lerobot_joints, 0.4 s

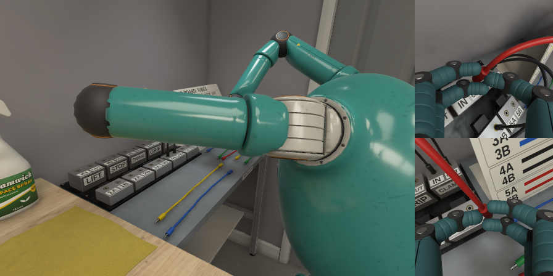R joints 138 35 -122 115 -128 66 48, 566 -46 965, 78 -8 -61, -18 -98 -10, 1, tips 0 -10 130, 12 12 132, -12 5 129. L joints 94 70 -76 89 -75 19 -73, 693 146 1030, 65 -62 -44, -45 -78 43, 0, tips 0 9 129, 12 -11 131, -12 -1 126. Torso joints 441. Base. Camera -102 622 1262, 65 -69 -33, -72 -69 3
{"right_j1.pos": 137.8, "right_j2.pos": 35.3, "right_j3.pos": -122.1, "right_j4.pos": 114.5, "right_j5.pos": -128.5, "right_j6.pos": 65.8, "right_j7.pos": 48.2, "right_grip.pos": 1, "right_thumb_x.pos": 0.0, "right_thumb_y.pos": -9.9, "right_thumb_z.pos": 129.7, "right_index_x.pos": 11.5, "right_index_y.pos": 11.6, "right_index_z.pos": 131.9, "right_middle_x.pos": -11.5, "right_middle_y.pos": 4.8, "right_middle_z.pos": 129.2, "left_j1.pos": 94.4, "left_j2.pos": 70.2, "left_j3.pos": -76.2, "left_j4.pos": 89.5, "left_j5.pos": -75.2, "left_j6.pos": 19.3, "left_j7.pos": -72.6, "left_grip.pos": 0, "left_thumb_x.pos": 0.0, "left_thumb_y.pos": 8.6, "left_thumb_z.pos": 129.0, "left_index_x.pos": 11.5, "left_index_y.pos": -10.9, "left_index_z.pos": 131.4, "left_middle_x.pos": -11.5, "left_middle_y.pos": -1.4, "left_middle_z.pos": 125.9, "t1.pos": 440.8, "forward.pos": 0.0, "left.pos": 0.0, "turn_left.pos": 0.0}

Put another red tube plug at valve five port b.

{"right_j1.pos": 135.1, "right_j2.pos": 33.3, "right_j3.pos": -120.4, "right_j4.pos": 114.0, "right_j5.pos": -133.6, "right_j6.pos": 74.7, "right_j7.pos": 63.3, "right_grip.pos": 0, "right_thumb_x.pos": 0.0, "right_thumb_y.pos": 2.0, "right_thumb_z.pos": 120.6, "right_index_x.pos": 11.5, "right_index_y.pos": -6.4, "right_index_z.pos": 118.9, "right_middle_x.pos": -11.5, "right_middle_y.pos": 7.8, "right_middle_z.pos": 132.2, "left_j1.pos": 89.6, "left_j2.pos": 64.9, "left_j3.pos": -76.8, "left_j4.pos": 85.0, "left_j5.pos": -75.7, "left_j6.pos": 15.0, "left_j7.pos": -76.3, "left_grip.pos": 0, "left_thumb_x.pos": 0.0, "left_thumb_y.pos": -0.5, "left_thumb_z.pos": 122.0, "left_index_x.pos": 11.5, "left_index_y.pos": 4.1, "left_index_z.pos": 122.3, "left_middle_x.pos": -11.5, "left_middle_y.pos": -1.5, "left_middle_z.pos": 125.9, "t1.pos": 440.5, "forward.pos": 0.1, "left.pos": -0.1, "turn_left.pos": 0.0}
